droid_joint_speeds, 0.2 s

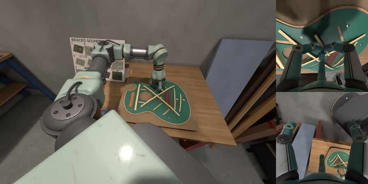R joints 123 66 -99 131 -107 120 95, 332 -300 220, 0 0 -100, -35 94 0, 142, tips 0 -82 147, 71 41 147, -71 41 147. L joints 84 54 -88 101 -117 96 8, 494 269 47, 1 -17 -99, 99 -16 4, 4, tips 0 13 134, 7 -5 133, -7 -5 132. Torso joints 356. Base. Head 45 50. Camera 80 55 526, 45 46 -77, 71 -71 0

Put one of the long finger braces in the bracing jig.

[0.00, 0.00, 0.00, 0.00, 0.00, 0.00, 0.00, 0.00, 0.000, 0.000, 0.000, 0.000, 0.000, 0.000, 0.000, 0.000, 0.000, 0.00, 0.00, 0.00, -0.03, 0.01, -0.01, -0.03, 1.00, 0.000, 0.000, 0.000, 0.000, 0.000, 0.000, 0.000, 0.000, 0.000, 0.000, 0.000, 0.000, 0.00, 0.00, 0.00]
